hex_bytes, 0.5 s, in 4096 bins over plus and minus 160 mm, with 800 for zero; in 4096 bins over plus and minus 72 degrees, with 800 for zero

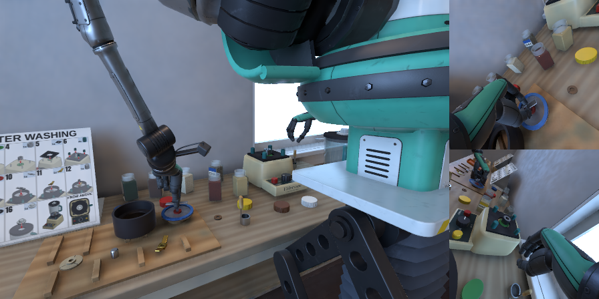R 305 193 942, -26 96 2, -96 -26 6, 10, tips 15 35 124, 21 59 125, 4 60 125, -12 60 122, -27 62 109. L -144 286 569, 0 100 0, 9 0 -100, 3, tips 15 -34 125, 15 -61 126, 7 -44 65, -10 -42 58, -21 -41 52. Base. Camera 343, -1 24 97, 100 3 0

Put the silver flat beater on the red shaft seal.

800800800800800800E5E8008008008008008008008008008008008008008008008047FC83A800800800FFF800800800800800800800800800800800800800800800800800800
